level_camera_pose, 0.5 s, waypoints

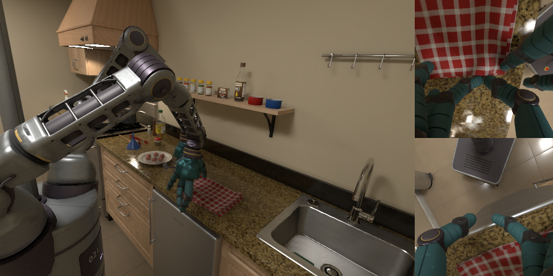R -85 630 900, -15 96 -22, -33 16 93, 35, tips 0 -33 232, 37 164 207, 0 31 235, -37 161 210. L -87 615 1123, 0 100 0, -68 0 -73, 0, tips 0 14 232, 37 -125 232, 0 -13 235, -37 -125 232. Camera 669, 2 31 95, 100 -7 0
R479658475485596478467516593035t500500500i500500500m500500500r500500500 L478654531500600500432500427000t500500500i500500500m500500500r500500500

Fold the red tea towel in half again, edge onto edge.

R479658475486596476467518593035r500517480 Lt500492497i500499499m500511496
